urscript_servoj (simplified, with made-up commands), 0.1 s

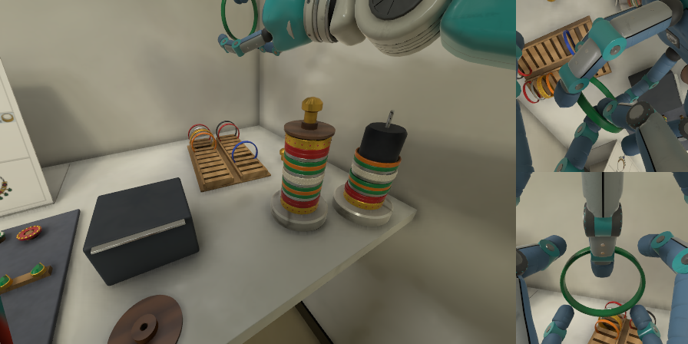R joints 72 3 -61 75 77 -5 123, 447 281 1108, 17 98 6, 70 -8 -71, 78, tips 0 -45 123, 46 0 123, 0 46 123, -46 0 123. L joints 94 70 -65 100 -72 103 -46, 448 283 1133, 0 0 -100, -16 -99 0, 0, tips 0 4 123, 79 0 120, 0 -3 123, -80 0 120. Torso joints 449. Base. Head 34 31. Camera 151 51 1064, 70 48 -52, 56 -83 0
right: servoj([1.2514, 0.0525, -1.0638, 1.3089, 1.3378, -0.0936, 2.1391])
right: rq_move(98)
right: set_thumb([0.000, -0.045, 0.123])
right: set_index([0.046, 0.000, 0.123])
right: set_middle([0.000, 0.046, 0.123])
right: set_ring([-0.046, 0.000, 0.123])
left: servoj([1.6362, 1.2150, -1.1369, 1.7388, -1.2603, 1.7924, -0.8053])
left: rq_move(255)
left: set_thumb([0.000, 0.004, 0.123])
left: set_index([0.079, 0.000, 0.120])
left: set_middle([0.000, -0.003, 0.123])
left: set_ring([-0.080, 0.000, 0.120])
set_torso([0.449])
set_base([0.000, 0.000, 0.0000])
set_head([0.5987, 0.5495])

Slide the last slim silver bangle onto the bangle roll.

right: servoj([1.2687, 0.0588, -1.0884, 1.3024, 1.3669, -0.0644, 2.1295])
right: rq_move(135)
right: set_thumb([0.000, -0.034, 0.123])
right: set_index([0.034, 0.000, 0.123])
right: set_middle([0.000, 0.034, 0.123])
right: set_ring([-0.034, 0.000, 0.123])
left: set_thumb([0.000, -0.002, 0.119])
left: set_middle([0.000, 0.006, 0.118])
left: set_ring([-0.080, 0.000, 0.119])
set_base([0.000, 0.000, 0.0004])
